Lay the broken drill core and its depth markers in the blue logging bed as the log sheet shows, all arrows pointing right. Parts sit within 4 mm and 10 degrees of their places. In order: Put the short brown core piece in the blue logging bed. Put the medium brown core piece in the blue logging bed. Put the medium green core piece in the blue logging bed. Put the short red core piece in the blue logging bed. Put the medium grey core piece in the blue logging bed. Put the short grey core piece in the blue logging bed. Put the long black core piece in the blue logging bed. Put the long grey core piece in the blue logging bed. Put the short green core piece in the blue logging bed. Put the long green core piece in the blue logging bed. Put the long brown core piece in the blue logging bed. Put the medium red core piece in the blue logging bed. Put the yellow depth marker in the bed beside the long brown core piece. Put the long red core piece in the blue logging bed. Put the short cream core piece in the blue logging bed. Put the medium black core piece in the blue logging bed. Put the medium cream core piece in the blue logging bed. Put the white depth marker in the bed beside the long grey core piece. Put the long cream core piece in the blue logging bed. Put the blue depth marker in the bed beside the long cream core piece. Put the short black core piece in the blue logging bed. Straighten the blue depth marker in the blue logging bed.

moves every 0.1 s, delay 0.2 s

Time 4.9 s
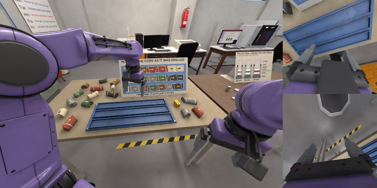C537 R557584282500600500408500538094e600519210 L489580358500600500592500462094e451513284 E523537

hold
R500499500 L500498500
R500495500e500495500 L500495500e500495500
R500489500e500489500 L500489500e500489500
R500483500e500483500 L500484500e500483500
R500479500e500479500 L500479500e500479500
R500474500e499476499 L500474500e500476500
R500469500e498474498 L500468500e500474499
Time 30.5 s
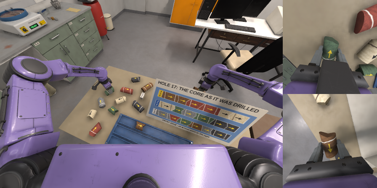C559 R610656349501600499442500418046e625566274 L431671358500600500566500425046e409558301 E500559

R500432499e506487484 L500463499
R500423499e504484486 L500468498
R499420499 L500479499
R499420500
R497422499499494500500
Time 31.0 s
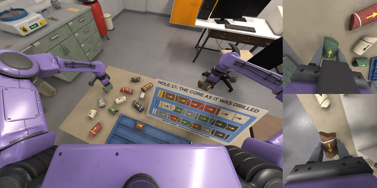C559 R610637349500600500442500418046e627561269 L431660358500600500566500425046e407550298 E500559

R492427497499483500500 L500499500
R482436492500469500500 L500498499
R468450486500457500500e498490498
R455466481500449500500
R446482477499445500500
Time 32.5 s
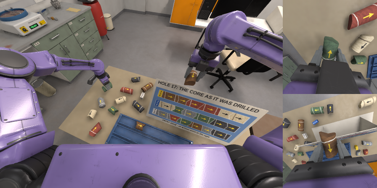C559 R560592327501600500595499467046e622549273 L431656358500600500566500425046e406549297 E500559

R440500473499444500500e473498533
R440500473499444500500
R440500474499444501500
R440499474499444501500
R444499475499447501500e459506534
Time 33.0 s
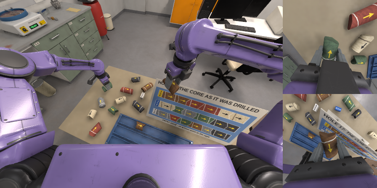C559 R536592317501600500590499543046e611546286 L431656358500600500566500425046e407549297 E500559

R450500477500453501500
R461500482500463501500
R473500487499474501500
R485499492499485501500
hold
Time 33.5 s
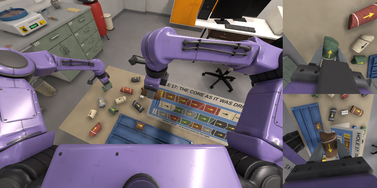C559 R510592305501600500528499596046e593547299 L431656358500600500566500425046e407549297 E500559

R498499498500498500500
hold
hold
hold
B497500499
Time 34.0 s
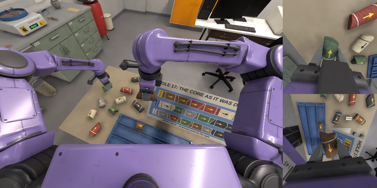C559 R506592303500600500514500599046e589548301 L431656358500600500566500425046e406549297 E500559

B488500494
B475500488
B461501482
B450501477
R502497493 L502495495 B441501473
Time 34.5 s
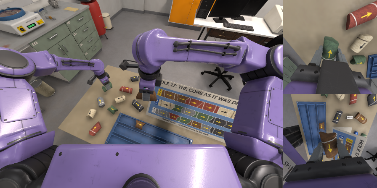C559 R506592303501600499514501599046e589548299 L431657357500600499566499425046e407548295 E500559

L501497497 B435502470
B432502467
B432502467
B435502471
B442501472
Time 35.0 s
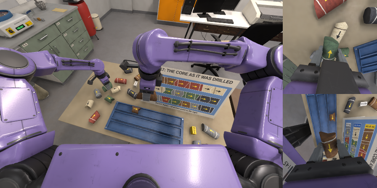C559 R506592303501600500514500599046e589548301 L431656358500600500566500425046e407549297 E500559

B451501477
B462501482
R499500504 L499501503 B475500487
B489500495
R499500504
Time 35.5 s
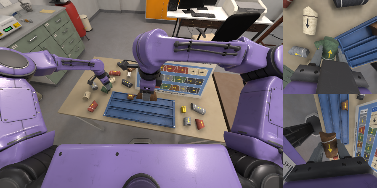C559 R506592304500600500514500599046e589548303 L431655359500600500566500425046e407549299 E500559

hold
hold
hold
hold
hold
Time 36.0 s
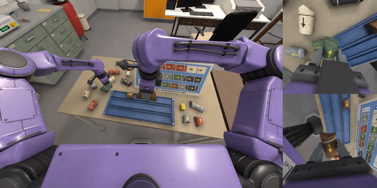C559 R506592303501600499514501599046e590548300 L431656358500600500566500425046e407549296 E500559

hold
hold
hold
hold
hold
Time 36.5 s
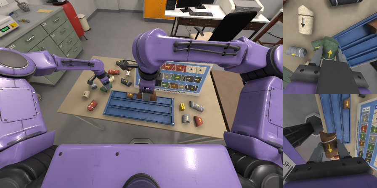C559 R506592304501600500514500599046e589548301 L431656358500600500566500425046e407549297 E500559

R500506499
R500516500
R500535500
R500550501
R501562500e503542509
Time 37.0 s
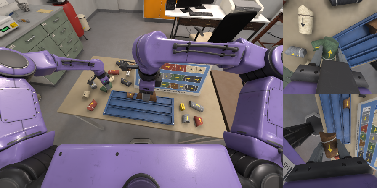C559 R506594304501600500514500599046e589549302 L431656358500600500566500425046e407549297 E500559

R501566500e502547508
R501567500e502549506
R500567500
R500568500501500501500
R500567500e500544497
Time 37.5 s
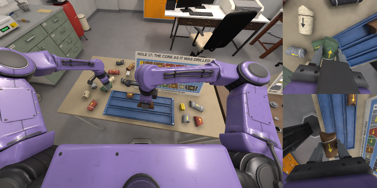C559 R506621304501600499515501599046e590567305 L431656358500600500566500425046e407549297 E500559

R500560500e500542495
R500551500
R500536500
R501524500
R500511500
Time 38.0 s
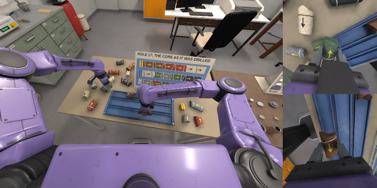C559 R506647305500600500515500599046e590585304 L431656358500600500566500425046e407548297 E500559

hold
hold
hold
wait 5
R501509499500499500500
R501519499e500514496
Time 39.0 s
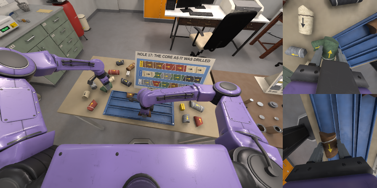C559 R506656305500600500515500599046e589589303 L431656358500600500566500425046e407549297 E500559

R502526499e500520494
R501525499500499500500e499517495
R501521500
R500517499
R500511500
